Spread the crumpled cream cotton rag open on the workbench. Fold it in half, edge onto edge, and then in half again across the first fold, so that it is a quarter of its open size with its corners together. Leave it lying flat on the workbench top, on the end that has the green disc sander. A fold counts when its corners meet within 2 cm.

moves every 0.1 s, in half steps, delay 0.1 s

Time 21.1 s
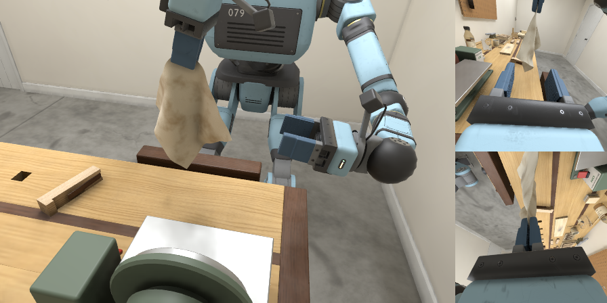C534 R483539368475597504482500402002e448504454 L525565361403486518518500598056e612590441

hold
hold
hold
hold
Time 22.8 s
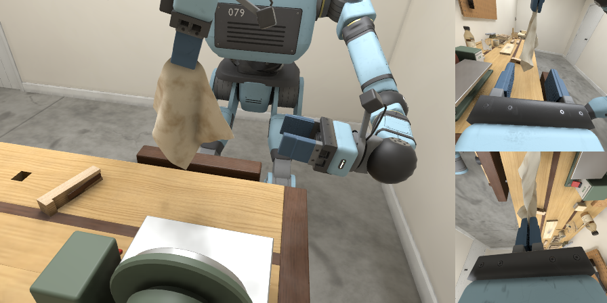C534 R483539368474597500502501400002e447503455 L525565361403486518518500598056e612590441

R499500496500468500500
R499500494500468500500
R499500494500468500500
R499500496500468500500
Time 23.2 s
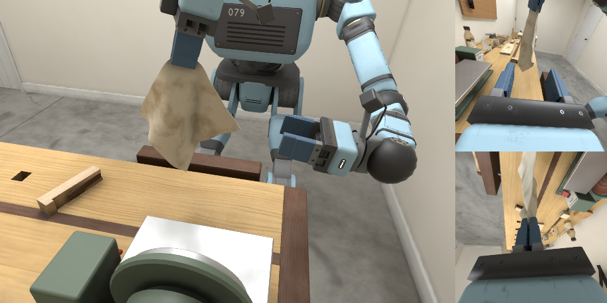C534 R483539366475597493527500404002e444503455 L525565361403486518518500598056e612590441

R500500498500476498500
R500500498500486498500e492494503
R500502498500494500500
hold
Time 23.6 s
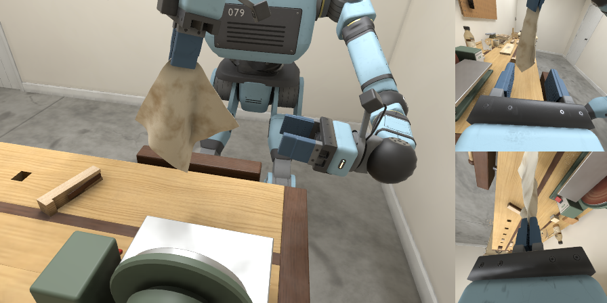C534 R483539366477597490541500409002e441502456 L524565361403486518518500598056e612590441

hold
hold
hold
hold
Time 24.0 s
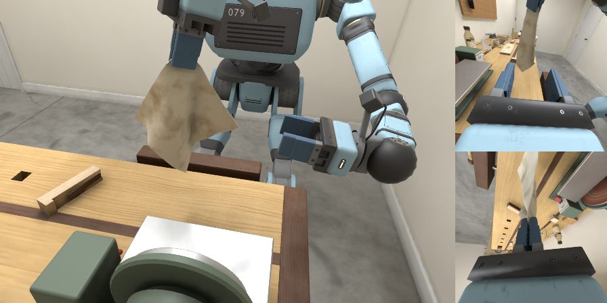C534 R483539366477597490541500409002e442502456 L524565361403486518518500598056e612590441

hold
hold
hold
hold
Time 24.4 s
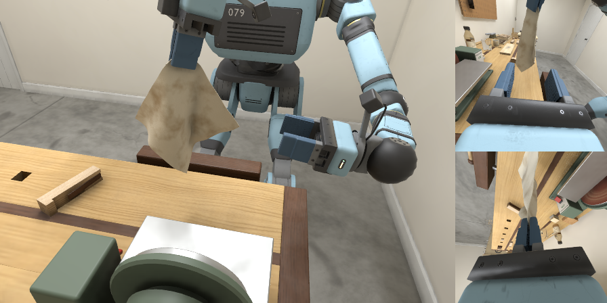C534 R483539366477597490541500409002e442502456 L524565361403486518518500598056e612590441

hold
hold
hold
hold
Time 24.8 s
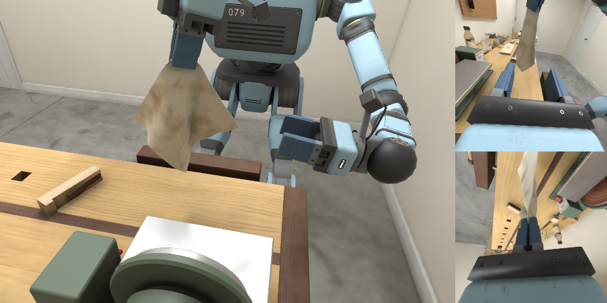C534 R483539366477597490541500409002e442502456 L525565361403486518518500598056e612590441

hold
L475506509510504500494
L448514516520510500500
L427512522525512502500
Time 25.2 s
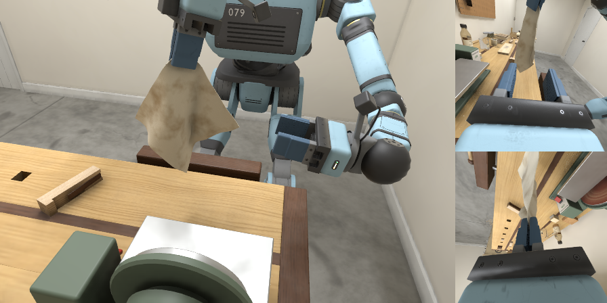C534 R483539366476597489541500409002e442502456 L521566362403485519520495598050e611590441

R498500500 L423502522525512504500e452500495
L438498518517508503500
L459494512506502501500
L469494508
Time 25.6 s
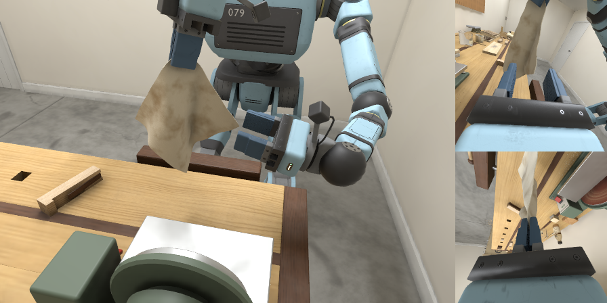C534 R483539366477597490541500409002e442502456 L506566366405480524527481594050e601591441

R502500500 L473494507
L477496506
L482496503
L492498501
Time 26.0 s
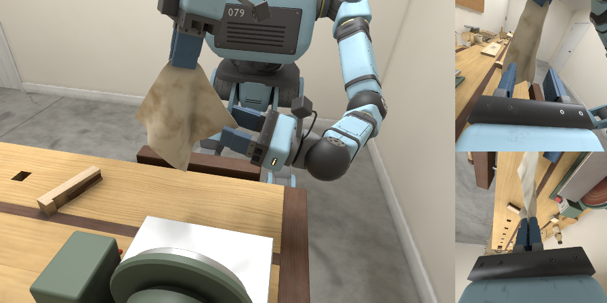C534 R483539366477597490541500409002e442502456 L501565368405480524527481594050e598591440

L498500500
L500500500500500500460
L500500500500500500460
L500500500500500500460
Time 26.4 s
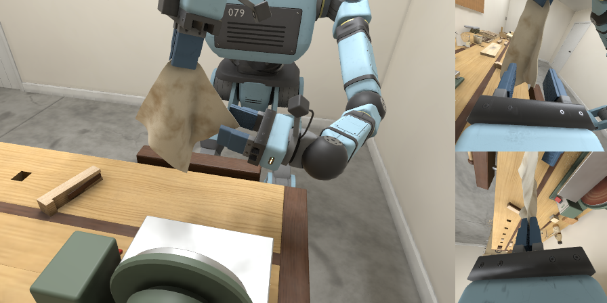C534 R483539366477597490541500409002e442502456 L500565368405480523527481594050e597590440

L500500500500500500460
hold
hold
hold
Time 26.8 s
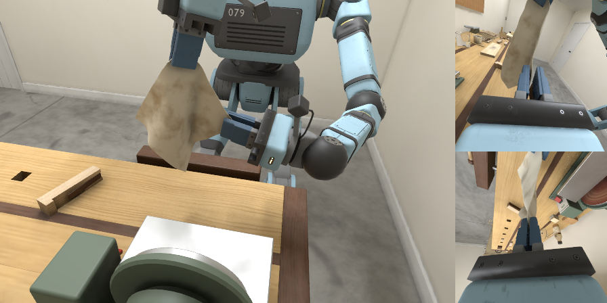C534 R483539366477597490541500409002e442502456 L500565368405480523527481594010e597590440

hold
hold
hold
hold
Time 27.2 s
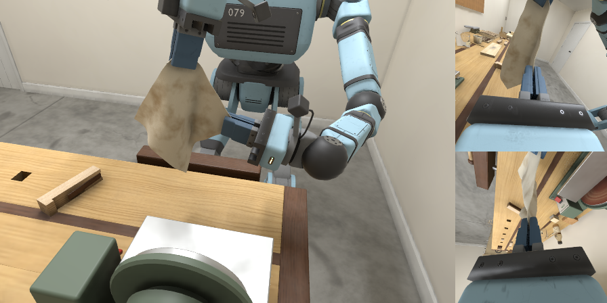C534 R483539366477597490541500409002e442502456 L500565368405480523527481594002e597590440

hold
R503506495499504496500 L507500493497500494500
R506514489500510488500 L516502485495500487500
R511524482501516482500 L524504475492500479500
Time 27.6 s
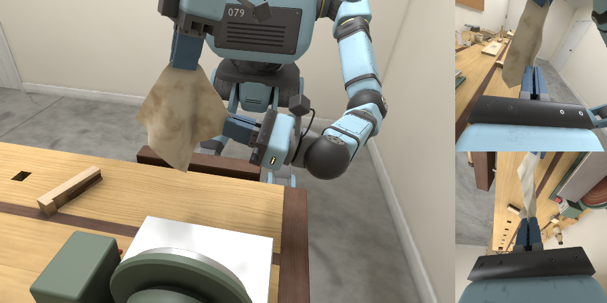C534 R483540365479597490539499408002e442502456 L501565367404483524527482595002e597590440

R514528477500522478500 L529506470489500476500
R518530474500524476500 L531504468489500474500
R518530474499524474500 L531504468489500474500
R516532475499524474500 L532504466487500472500
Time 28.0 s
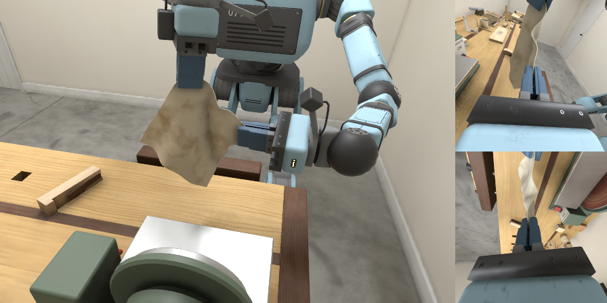C534 R487546360495600493523494403002e445509453 L507566360403503524524484596002e601581435

R514532475498524476500 L532506466487500472500
R518532476500524476500 L531504468489500472500
R518530474499524474500 L531504468489500472500
R516530475499524474500 L533504468489500474500
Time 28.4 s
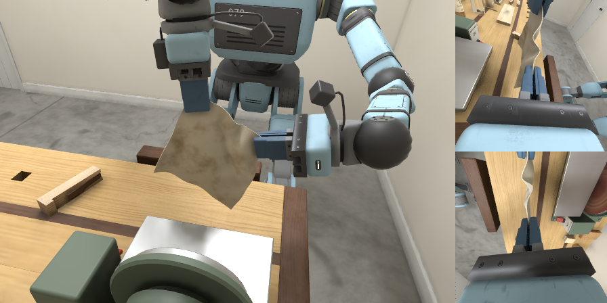C534 R490553355513599492503491400002e448517452 L514567353406526523521488597002e603571431

R514530475500524476500 L531504468489500474500
R516530475500524476500 L530504466487500472500e497444486
R518532476499524474500 L530504466487500472500
R516530475497524474500 L533504468487500474500
